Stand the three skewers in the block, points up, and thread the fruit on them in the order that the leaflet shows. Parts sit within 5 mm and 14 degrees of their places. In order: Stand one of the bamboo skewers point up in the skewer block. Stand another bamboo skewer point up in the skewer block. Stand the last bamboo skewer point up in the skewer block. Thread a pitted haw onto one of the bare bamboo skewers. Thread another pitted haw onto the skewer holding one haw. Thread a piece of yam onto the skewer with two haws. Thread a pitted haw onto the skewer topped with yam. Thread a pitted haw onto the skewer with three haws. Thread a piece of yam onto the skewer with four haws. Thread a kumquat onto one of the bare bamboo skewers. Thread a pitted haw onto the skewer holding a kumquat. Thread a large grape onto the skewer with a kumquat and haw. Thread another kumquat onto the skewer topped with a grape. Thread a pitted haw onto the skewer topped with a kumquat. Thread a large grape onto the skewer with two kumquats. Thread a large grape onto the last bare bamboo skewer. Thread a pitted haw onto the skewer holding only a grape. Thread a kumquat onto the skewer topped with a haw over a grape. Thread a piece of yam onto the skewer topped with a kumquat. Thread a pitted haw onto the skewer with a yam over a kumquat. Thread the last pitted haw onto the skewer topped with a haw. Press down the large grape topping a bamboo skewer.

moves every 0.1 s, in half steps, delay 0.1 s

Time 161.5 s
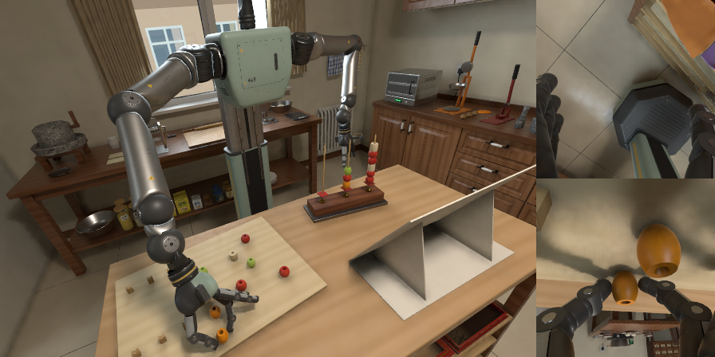C530 R458641324540584464566501575023t500478645i523602630m500519647r477600632e407534408 L594656552510599487454493411126t500576645i523426647m500426647r477426647e605521602

Rt500504499i500498502m500494498r500501499
Ri500495504r500498502
Rt500505499i500494505m500493498r500497503
R500496503i500495504r500497503
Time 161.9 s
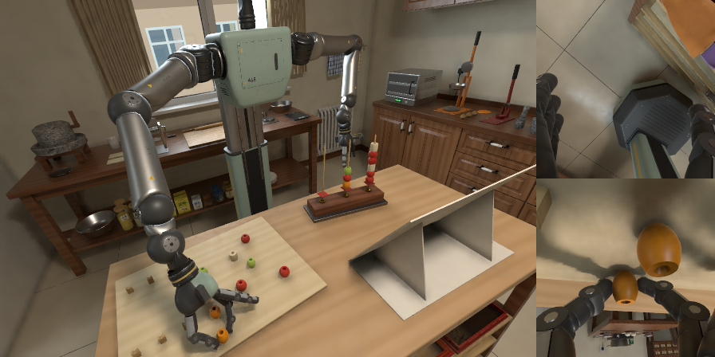C530 R459641324540584464566501575021t500479645i523597634m500518646r477597634e407534408 L594656552510599487454493411126t500576645i523426647m500426647r477426647e605521602

R501484504i500494504r500497502
R504470509i500495504
R519448521i500495503r500498501
R535432536i500496503r500496503
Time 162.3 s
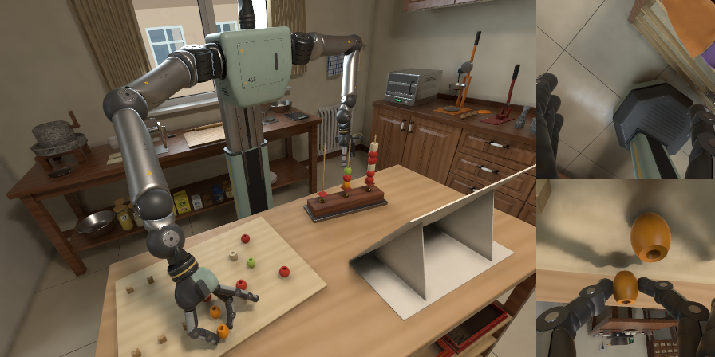C530 R460636326540584463567501575021t500479645i523592637m500518646r477594636e403530408 L594656552510599487454493411126t500576645i523426647m500426647r477426647e605521602

R550424550i500499501r500495503e471454505
R558430559i500498501e478460504
R565432566502498499500i500500499e480464507
R566436568i500501499r500497501e490472503
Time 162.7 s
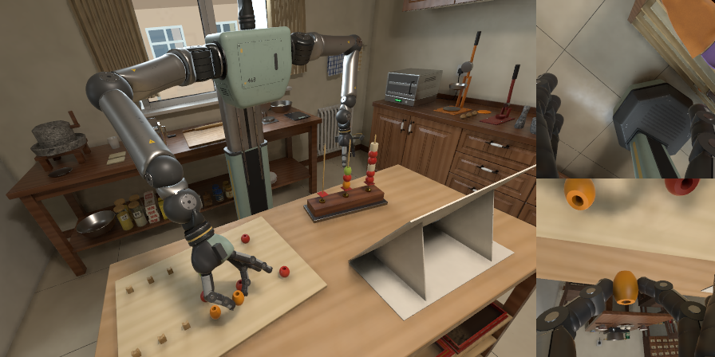C530 R474618340541584464566500575021t500479645i523589639m500518646r477589639e396521410 L594656552510599487454493411126t500576645i523426647m500426647r477426647e605521602

R568440566500496500500t500504498i500498501e496474501
R568444569e502476496
R566446570
R569446571502496499500
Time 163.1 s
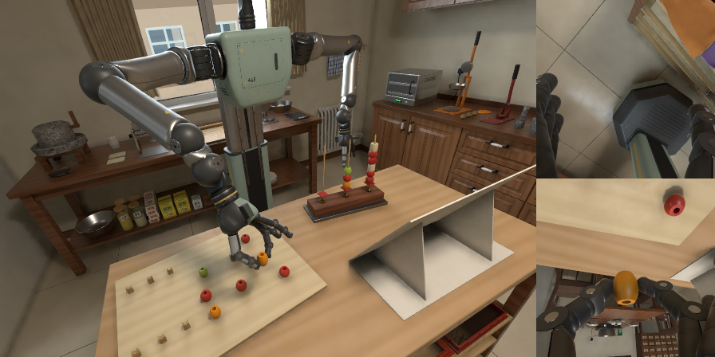C530 R489606355541584464565501576021t500480645i523588640m500518646r477586640e396515410 L594656552510599487454493411126t500576645i523426647m500426647r477426647e605521601

R570448572
R568450574
R570452575500498500500e541478484
R571452577500496500500e555470480
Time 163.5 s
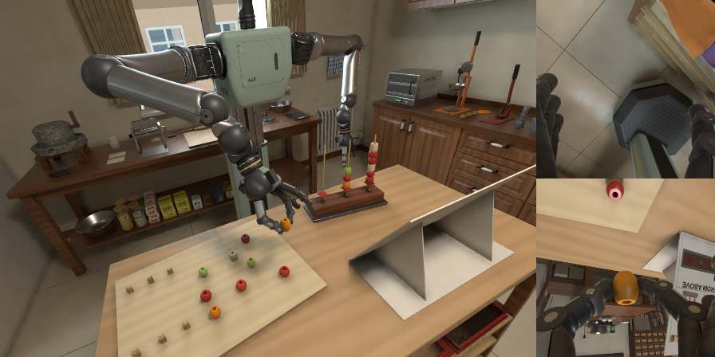C530 R503597369542584465563500577021t500480644i523587640m500518646r477586640e402512407 L594656552510599487454493411126t500576645i523426647m500426647r477426647e605521601

R569456578
R570456582500498500500
R568458579500498500500
R566460580500496500500
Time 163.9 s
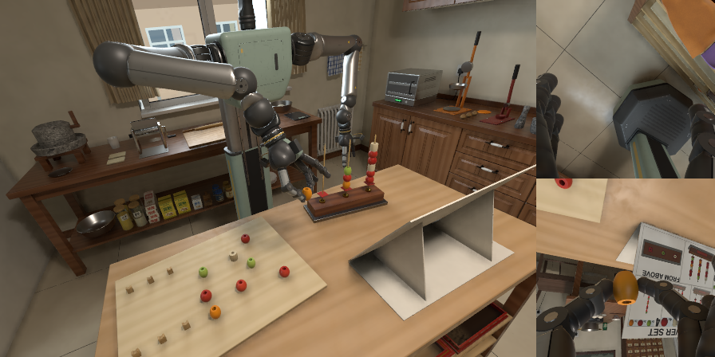C530 R518588386543584466562500578021t500480644i523587640m500518646r477586640e416506404 L594656552510599487454493411126t500576645i523426647m500426647r477426647e605521602

R564462582e584466492
R564462582501498502500e592464495
R566464583501496502500e597464502
R564468584e593468507
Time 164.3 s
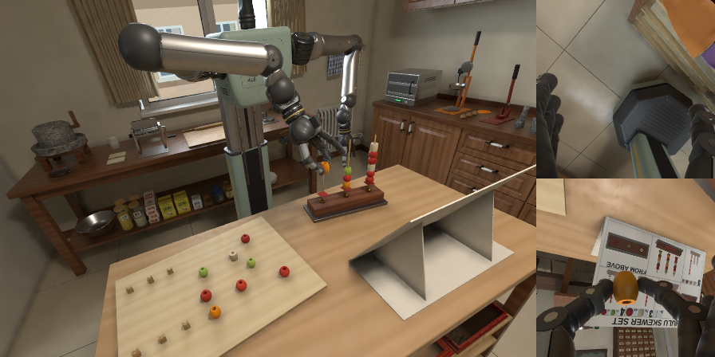C530 R533580403543584467560501580021t500480644i523587640m500518646r477586640e435499403 L595656552510599487454493411126t500576645i523426647m500426647r477426647e605521601

R565468589e601470514
R562468588500498500500e599470521
R561472590e600470529
R559474591500498500500e601474537
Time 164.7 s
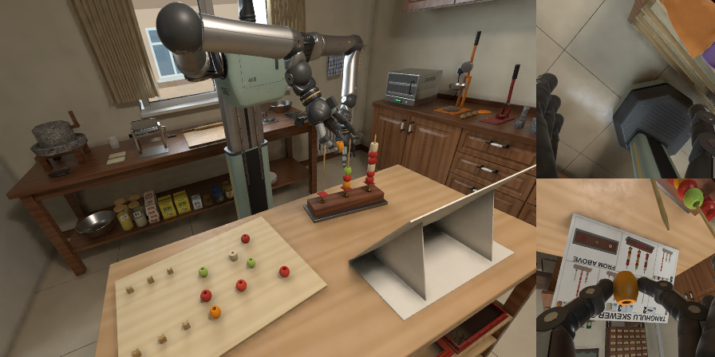C530 R549573425544584468559501581021t500480644i523587640m500518646r477586640e457492408 L595657552510599487454493411126t500576645i523426647m500426647r477426647e605521601

R552478586e589462545
R545482576e579452551
R530486555e556468540
R517492535e533488523
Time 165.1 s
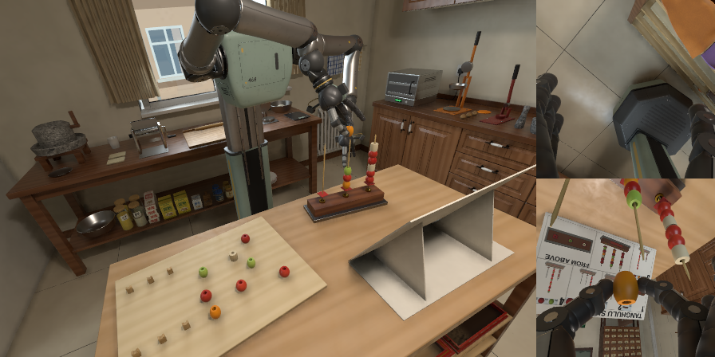C530 R558570439543584468559501581021t500480644i523587640m500518646r477586640e474484418 L595657552510599487454493411126t500576645i523426647m500426647r477426647e605521601

R504496515
hold
R496498501
hold
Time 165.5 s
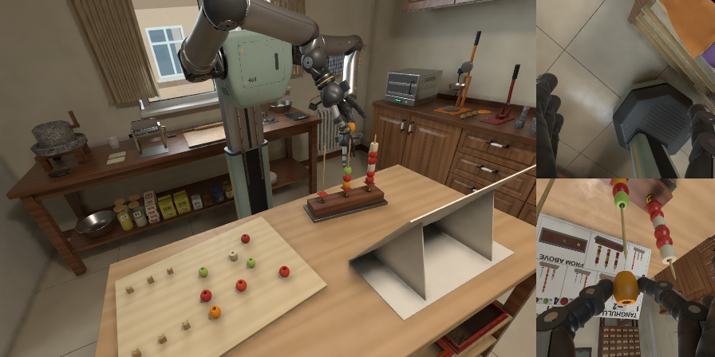C530 R558570441544584468559501581021t500480644i523587640m500518646r477586640e475483419 L594656552510599487454493411126t500576645i523426647m500426647r477426647e605521602

hold
hold
hold
hold
hold
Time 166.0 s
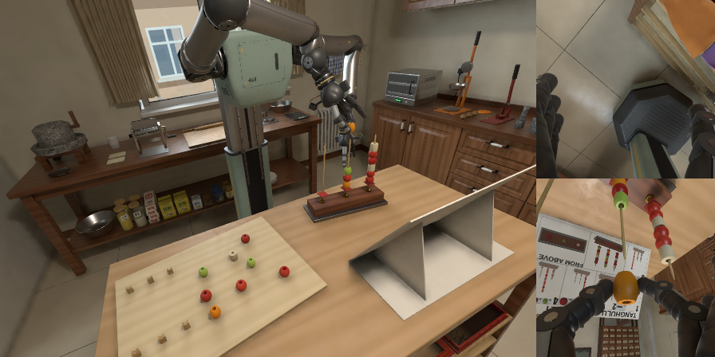C530 R558570441544584468559501581021t500480644i523587640m500518646r477586640e475483419 L595656552510599487454493411126t500576645i523426647m500426647r477426647e605521602

R498506501
R500516503
R500524503
R498526501499500498500
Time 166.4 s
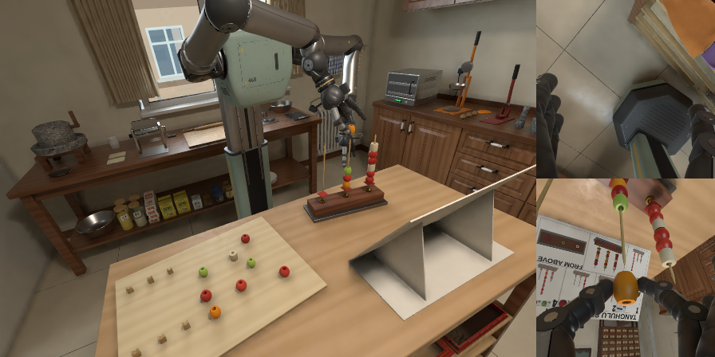C530 R559574441544584468559501581021t500480644i523587640m500518646r477586640e477485419 L595656552510599487454493411126t500576645i523426647m500426647r477426647e605521602

R496526501
R493528500
R494540499
R494556499
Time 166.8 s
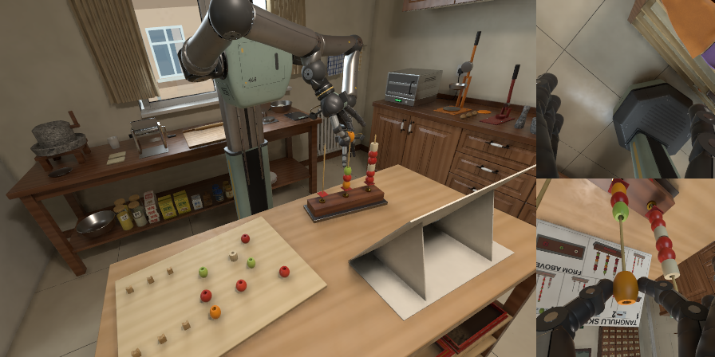C530 R559582441544584468559501581021t500480644i523587640m500518646r477586640e478490418 L594656552510599487454493411126t500576645i523426647m500426647r477426647e605521602

R494568499
R494576499e514546495
R496568498e514540499
R496552501t500503499m500495498
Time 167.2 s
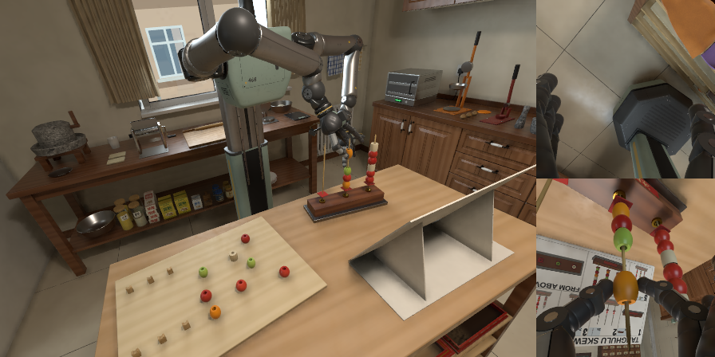C530 R558596441544584468559501581021t500480644i523587640m500518646r477586640e481499417 L595656552510599487454493411126t500576645i523426647m500426647r477426647e605521601

R496536501t500501500m500498500
R496520501t500499500m500501500
R496508501
Rt500499500m500501500
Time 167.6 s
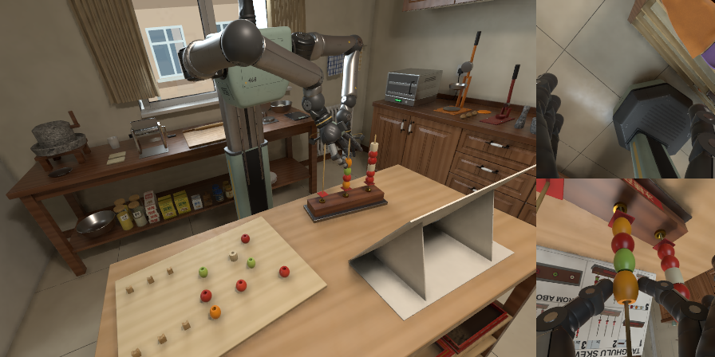C530 R558602441544584468559501581024t500478645i523587640m500520647r477586640e482504417 L595656552510599487454493411126t500576645i523426647m500426647r477426647e605521602

Rt500499500m500501500
Rt500497500m500503500
Rt500493500i500505497m500507500r500505497
R497498502i500510493r500509495
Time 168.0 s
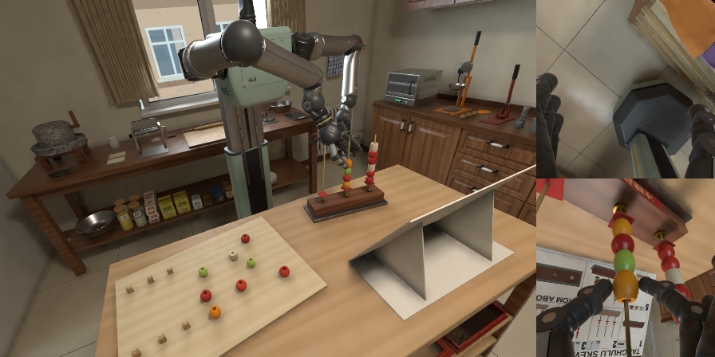C530 R558601441544584468559501581032t500475645i523590639m500524647r477588639e482504417 L595656552510599487454493411126t500576645i523426647m500426647r477426647e605521602

R492504509i500512492r500510494
R485512519i500510493r500509494
R475526539i500506495r500508494
R466536554t500498500i500503497m500501500r500506495
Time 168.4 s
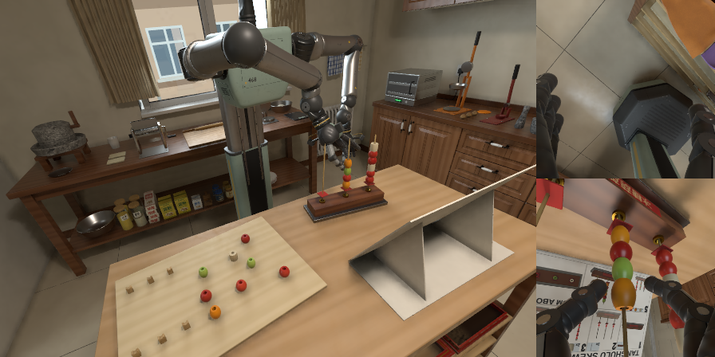C530 R555605445544584468559501581038t500471645i523600631m500527647r477599633e484506418 L594656552510599487454493411126t500576645i523426647m500426647r477426647e605521602

R456542551i500503497m500502500
R444544535500498500500e508530504
R430544503i500504496m500501500r500502498e481524485
R419540473500498500500i500504496r500503497e451518465
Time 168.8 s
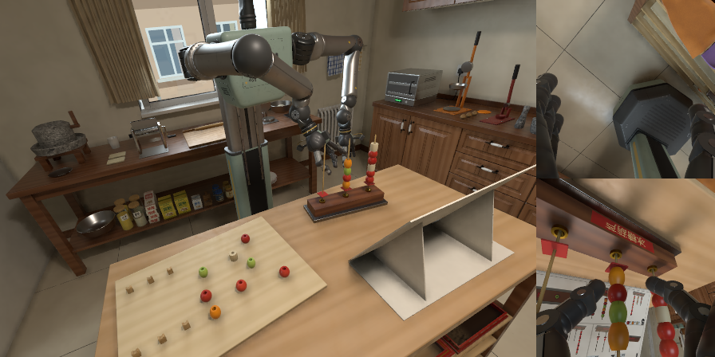C530 R542615451544584468558501582041t500470645i523600632m500529647r477600631e485512418 L595657552510599487454493411126t500576645i523426647m500426647r477426647e605521601

R415536454500496500500e423514451
R413534445e398518445
R414530442502496499500e360536441 Le499498498
R414528442502496499500e323552446
